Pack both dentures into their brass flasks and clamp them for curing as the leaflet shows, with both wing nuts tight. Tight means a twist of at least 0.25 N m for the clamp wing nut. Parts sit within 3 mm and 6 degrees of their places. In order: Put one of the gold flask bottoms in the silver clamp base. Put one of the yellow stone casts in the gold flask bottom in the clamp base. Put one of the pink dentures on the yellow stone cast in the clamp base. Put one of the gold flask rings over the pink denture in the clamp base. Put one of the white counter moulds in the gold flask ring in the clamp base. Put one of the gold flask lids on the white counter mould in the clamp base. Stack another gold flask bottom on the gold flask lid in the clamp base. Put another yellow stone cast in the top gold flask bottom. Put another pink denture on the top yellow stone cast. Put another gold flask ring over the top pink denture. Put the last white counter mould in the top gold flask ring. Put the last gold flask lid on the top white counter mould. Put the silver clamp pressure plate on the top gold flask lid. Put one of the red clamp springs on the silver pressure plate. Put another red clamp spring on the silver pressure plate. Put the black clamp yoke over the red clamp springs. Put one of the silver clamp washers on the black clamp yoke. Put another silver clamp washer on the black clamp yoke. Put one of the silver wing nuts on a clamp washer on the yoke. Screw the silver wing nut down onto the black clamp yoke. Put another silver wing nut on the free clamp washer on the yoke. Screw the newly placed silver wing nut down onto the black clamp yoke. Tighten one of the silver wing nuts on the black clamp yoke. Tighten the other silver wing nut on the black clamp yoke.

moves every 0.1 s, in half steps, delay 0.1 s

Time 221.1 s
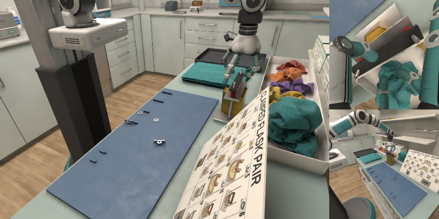C533 R571573426501600500588499453040t500471633i606466636m517522633r483522633l396466636e482470457

Ri506498495l494498496
Rl495498496
R496498501t500502500i502499498m498498500r501499500
R483498507m499499500r501500500
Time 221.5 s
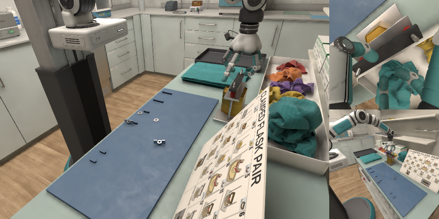C533 R571573426500600500588500453040t500472633i612463629m517522633r483522633l388464630e482470457

R466500515t500505497i498501502m497496497r503496498l501500501
R437502522t500501500i501500500m499499500r501499500l500500499
R411508525t500501499m499499499r501499499
R393520514t500505497i497501503m496495497r503496497l502501502
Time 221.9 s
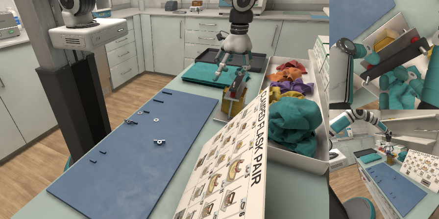C533 R562574430500600500588500453033t500475632i613463629m515520632r485520632l388464630e479463459

R384534500t500500501i500500499m500500501r500500501l498499498
R385546483t500502500i501500499m499499500r501498500l497499497
R389550474500498502500t500505498i499500501m497496498r503496498l500500499
R390552470t500499501i503499497m501501501r500500501l497499497
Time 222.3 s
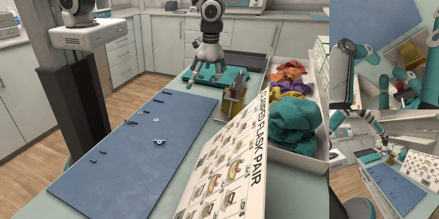C533 R538582429500600500588500453030t500477632i610464632m513518632r486519632l390464632e469450459

R392552468
R390552466500500500500l494498494
R392552468l496499496
R392552468i504499496l496499496
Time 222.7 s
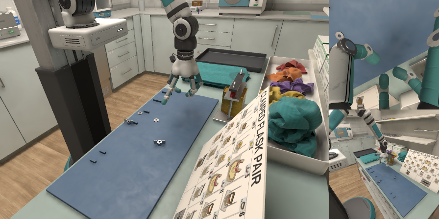C533 R515594422500600500589500454031t500476632i610464632m514519632r486519632l390464632e464448452

R394550469500498500500
R407544473
R423536478i503499497
R446524486
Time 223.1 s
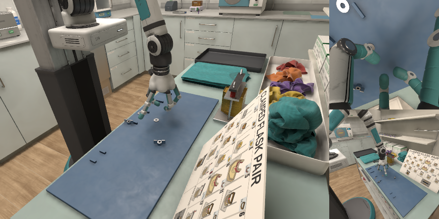C533 R494604416501600500589500455031t500476633i611464631m514519632r486519632l389464631e460449444

R468514492
R483506497
hold
hold
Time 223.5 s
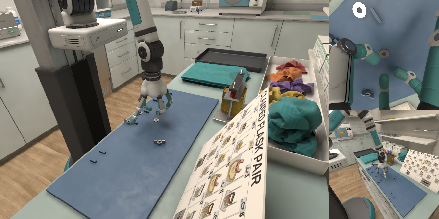C533 R488607414500600500589500455031t500476633i611464631m514519632r486519632l389464631e458451440

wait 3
R500498502
hold
R500500500
hold
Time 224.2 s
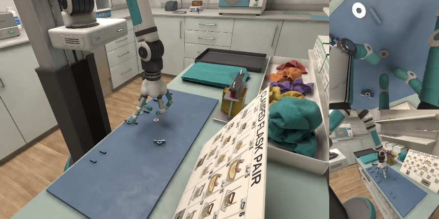C533 R488607415500600500589500455031t500476633i611464631m514519632r486519632l389464631e458451440

hold
R498512500500498500500
R498528500
R498540500500498500500
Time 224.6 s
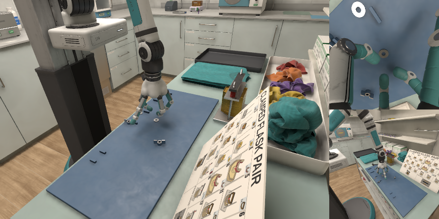C533 R488609414500600500589500455031t500476633i611464631m514519632r486519632l389464631e459451439

R498544500
R498534500
R496520503t500502500i501499498m499499500r501499500l498499498
R498510500t500505500m497496500r503496500
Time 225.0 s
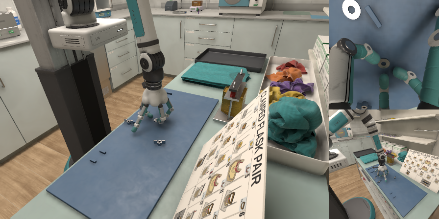C533 R488617414500600500590500456031t500476633i611464631m514519633r486519632l389464631e463458436

hold
Rt500505500m497496500r503496500
Rt500504500m497496500r503496500
Rt500505500i504499496m497496500r503496500
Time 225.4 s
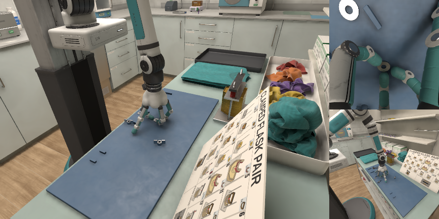C533 R488619414500600500590500456022t500481633i609464633m512516633r489515633l389464631e463459436

Rt500505500m497496500r503496500
Rt500499500m497496500r500500499
Rt500502498m499498498r501498498
Rt500504497i502500498m498497497r502496497l501500500
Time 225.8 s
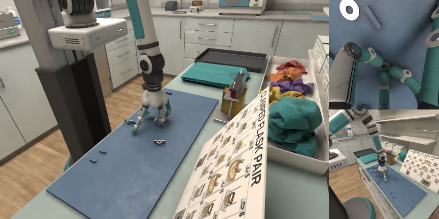C533 R488618414500600500590500456016t500483633i609464633m509512634r490513633l389464631e463459436

Rt500505497i501500500r502497498l502501502
Ri499500501m498497497l503501503
Rt500505497i499500501r503496498l502501502
Rt500506496i497501502m497496496r503495497l503501502
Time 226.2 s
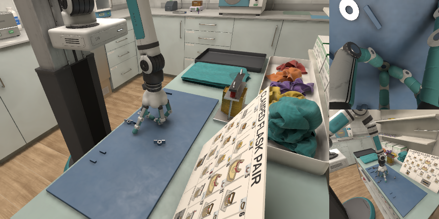C533 R488619414500600500590500456016t500483633i608465633m509513633r491513633l392465633e463459436

Ri496501503l504501503
Rt500507495i496501503m496495496r503494496l504502503
Ri494502505l506502505
R498496500
R498492500t500508494m496494495r504493495
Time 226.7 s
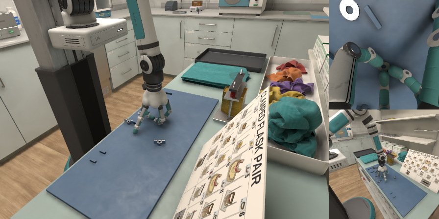C533 R488618414500600500590500456016t500483633i606465635m509513633r491513633l394465635e463459436

R498488500
R498482500
R498476502
R498472502i498501501l502501501
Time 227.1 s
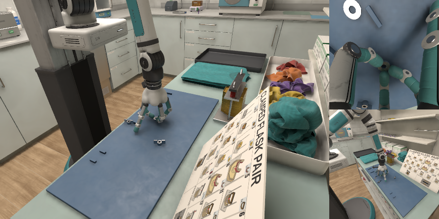C533 R488615414500600500590500456016t500483633i601467639m509512633r491513633l399467639e462457436

R498472500
R498474498
R500480500i497501502l503501502
R498486500i496501503l505501503
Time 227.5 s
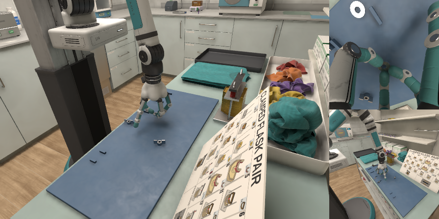C533 R488610414500600500590500456016t500483633i599468640m510512633r491513633l401468640e460453439

R498492500
R498496500i499500501r503493495l503501501
Ri503499498l502501501
hold
R500498502l503501502
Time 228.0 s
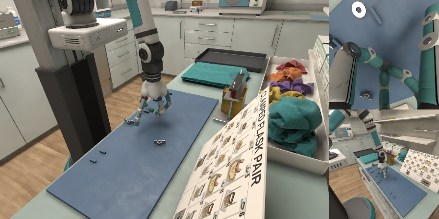C533 R488609415500600500590500456016t500483633i596469642m509512633r491513633l406469643e459452439

R513492506
R532484510
R563470519l500500499
R591458528
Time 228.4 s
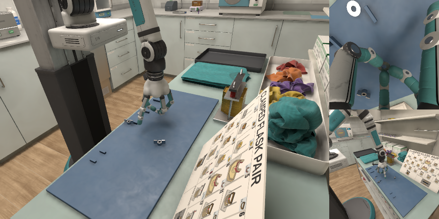C533 R491607416500600500590500456016t500483633i599468641m509512633r491513633l409470645e460451441

R608450534500502500500l500500499
R613448536l502501501
R615448535
R615448535
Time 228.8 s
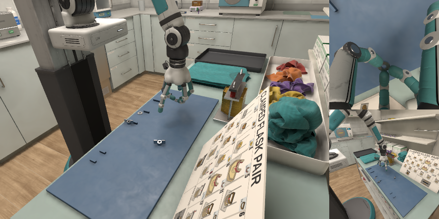C533 R513598422500600500589500455016t500483633i599468641m509512633r491513633l409470644e465450450

R615448535
R617446535502502498500
R615448535
R615448535
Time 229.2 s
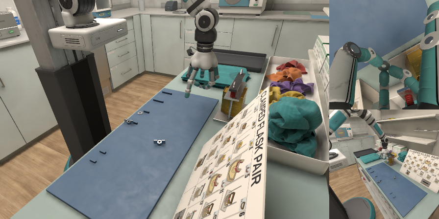C533 R539587430500600500589500455016t500483633i599468641m510512633r491513633l411471645e471453458

R615448535
R612448534500502500500
R601458530
R584470525
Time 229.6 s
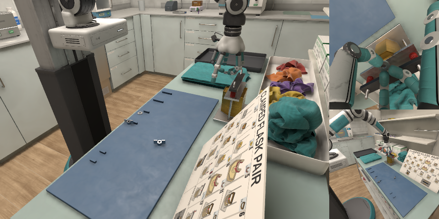C533 R564576438500600500589500454016t500483633i599468641m510512633r491513633l411471645e479462462

R556488518
R530502509
R511506502
hold
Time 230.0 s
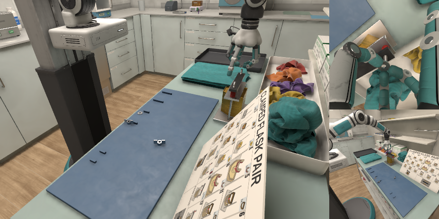C533 R578573442499600500588501453016t500483633i599468641m510512633r491513633l411471645e486472464

hold
hold
R498498498
hold
R498500498502500498500m495495495
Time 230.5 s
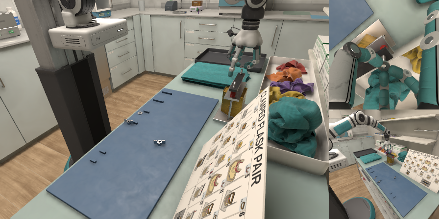C533 R578573442500600500588500453016t500483633i599468641m510512633r491513633l411471645e486473464

R498504498
R498506498
R498508498
R498506498
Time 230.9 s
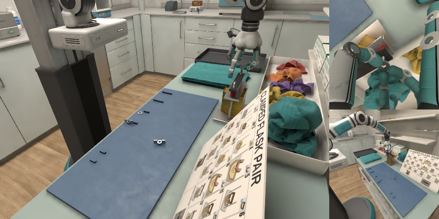C533 R578575442501600501588500453016t500483633i599468641m509512632r490513633l411471645e486473464

R498506498
R498504498
R498504500
R498502500
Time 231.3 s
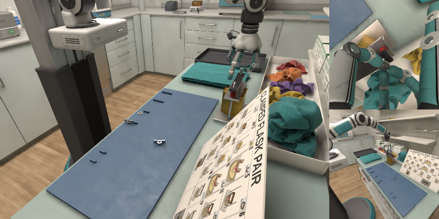C533 R578576442501600501588500453016t500483633i599468641m509512632r490513633l411471645e486474464

hold
hold
hold
R498506498
R498516498
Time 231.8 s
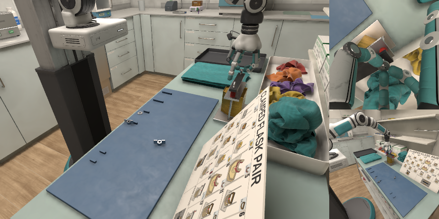C533 R578577442501600501588500453016t500483633i599468641m509512632r490513633l411471645e486474464

R498518498
R498512498t500507496m496497497r502495497
R498506498t500502499m499499499r501498499
R498502498t500499500i501500500m501500500r500501500
